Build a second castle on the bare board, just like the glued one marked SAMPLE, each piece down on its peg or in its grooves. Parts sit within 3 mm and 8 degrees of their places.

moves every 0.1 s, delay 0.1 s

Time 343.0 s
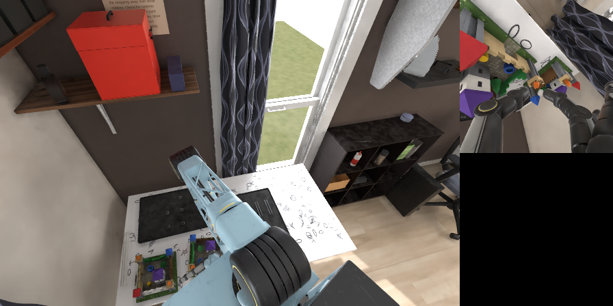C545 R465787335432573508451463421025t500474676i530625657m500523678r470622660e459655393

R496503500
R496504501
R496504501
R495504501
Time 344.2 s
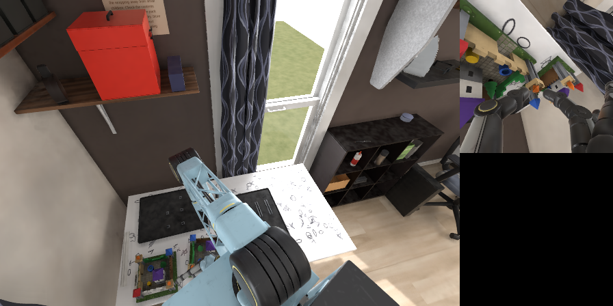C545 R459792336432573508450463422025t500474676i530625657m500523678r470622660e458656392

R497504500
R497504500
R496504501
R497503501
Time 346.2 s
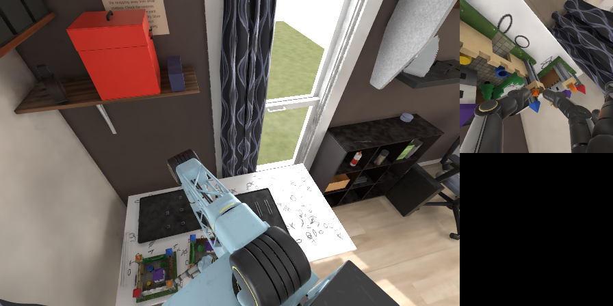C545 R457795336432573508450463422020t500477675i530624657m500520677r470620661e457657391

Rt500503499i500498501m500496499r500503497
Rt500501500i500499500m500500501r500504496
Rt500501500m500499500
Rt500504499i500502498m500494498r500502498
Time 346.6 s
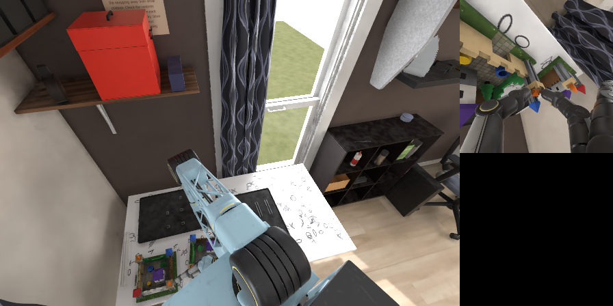C545 R457795336432573508450463422018t500478675i530619662m500520678r470620662e457657391

Rt500502500i500506495m500498500r500505495
Rt500504501m500497501
Rt500503501m500498502
Rt500504500m500496500
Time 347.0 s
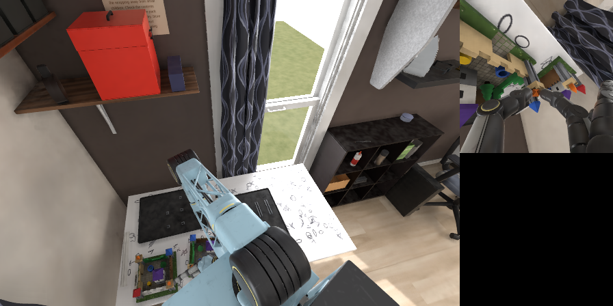C545 R457795336432573508450463422012t500481676i530623658m500517678r470619662e457657391

Rt500499500m500498500
Rt500503499i500499500m500495498r500505496
Rt500506498i500496504m500490496r500502498
Rt500509496i500492507m500487494r500497503
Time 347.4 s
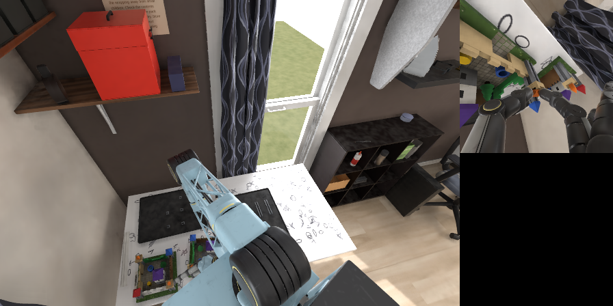C545 R457795336432573509450463422010t500481676i530623659m500515678r470620661e457657391

Ri500491507m500488495r500493506
Rt500507498i500491507m500492497r500493505
Rt500504499m500495498
Rr500499500
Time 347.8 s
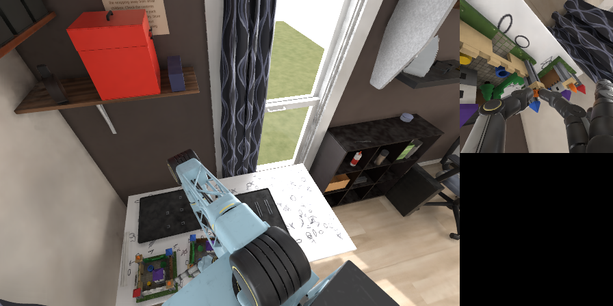C545 R457795336432573509450463422008t500483676i530613667m500514678r470611668e457657391

Ri500500499r500504497
R501499500i500502499
R502499500
R503499500i500497502m500494498
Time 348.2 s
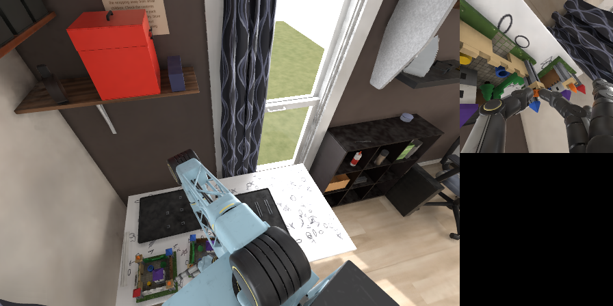C545 R457794336432573508450463422009t500482676i530612667m500515678r470608670e457657391

R503498499i500498501
R503496499
R504495499i500498501
R504492499i500496502
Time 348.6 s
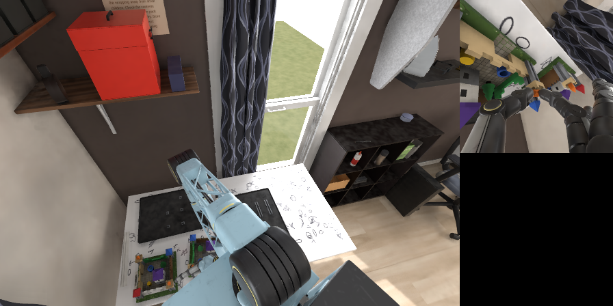C545 R458793336432573508450463422009t500483676i530610668m500515678r470609670e458657391

R504489499
R503487499i500497502
R501487500
R500489500
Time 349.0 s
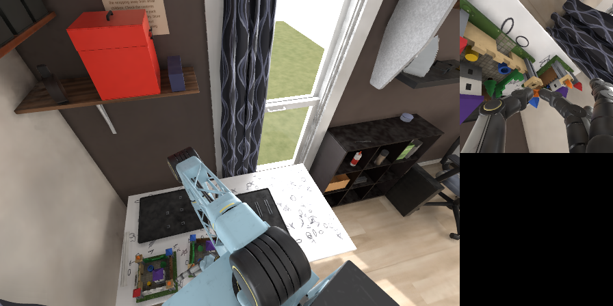C545 R460788335433573508450463422009t500483676i530606671m500515678r470609670e457653392

R500492501
R501495500
hold
R500500500
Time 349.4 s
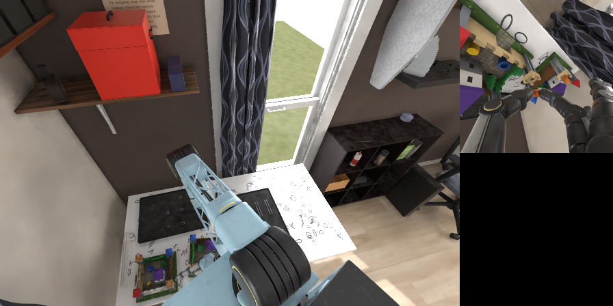C545 R460785335433573508450463422009t500483676i530606671m500515678r470609670e457652393

hold
hold
hold
R498498501495502497500
R496496502491504492500
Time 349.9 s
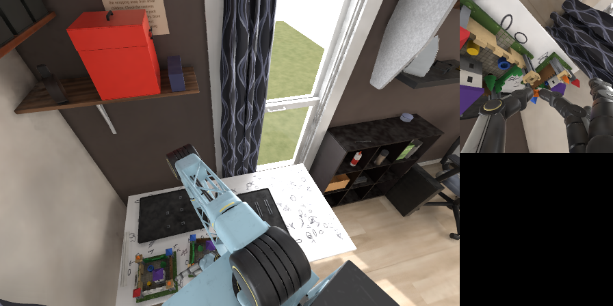C545 R460785335434575507449462423009t500483676i530605671m500515678r470609670e457650393

R495496503489505490500i500499500
R495496502488506489500t500505498i500498501m500492497r500503498e498460505
R496496502487506489500t500506498i500496502m500491497r500502499
R496496502487506489500t500507497i500494503m500489496r500500499
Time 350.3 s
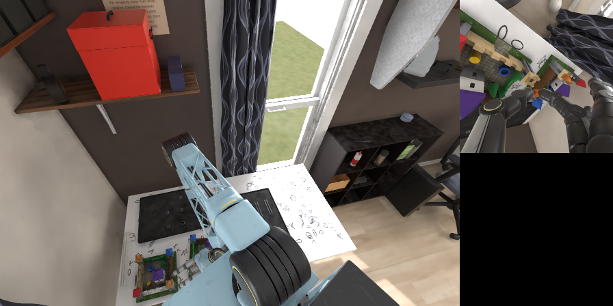C545 R458784336446584499436458435008t500483676i530603672m500514678r470610669e456634395

R496497502487505489500t500508497i500494503r500499501
R496497503487505488500t500509497i500494503m500487495r500497502
R496497503487506488500r500494504
R495497503487506489500t500508497i500497501r500497502
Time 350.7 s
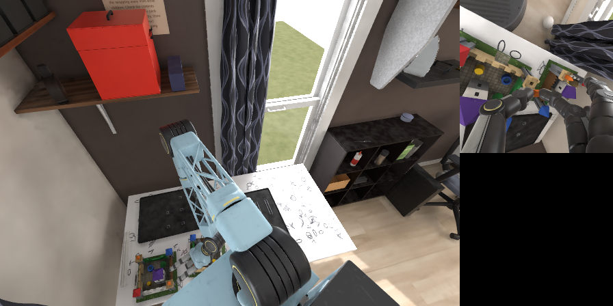C545 R457783337460591487424459449008t500483675i530597676m500514678r470607671e457620396

R495498503487505489500
R496499503487505489500
R496499503487505489500
R496499503487506489500
